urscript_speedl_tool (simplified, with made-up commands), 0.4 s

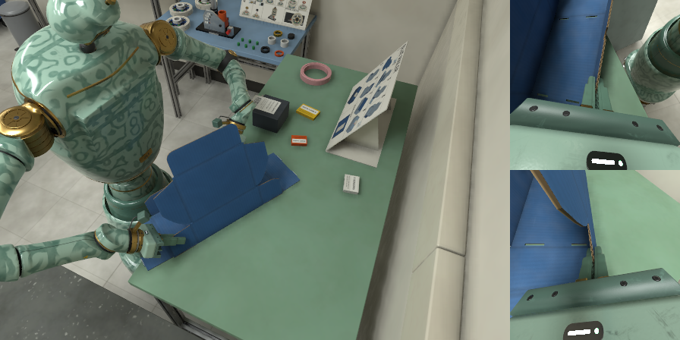R -226 901 457, 80 53 29, 53 -39 -75, 2. L -120 891 740, -36 71 -60, -53 38 76, 3. Base. Camera 1726, 0 78 62, 100 1 0

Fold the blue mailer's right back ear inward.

right: speedl(in_tool([-0.001, 0.024, 0.002, 0.29, -0.01, 0.42]), a=5)
right: rq_move(255)
left: speedl(in_tool([0.000, -0.016, 0.005, -0.25, 0.00, -0.19]), a=5)
left: rq_move(255)
set_base([0.000, 0.000, 0.000])
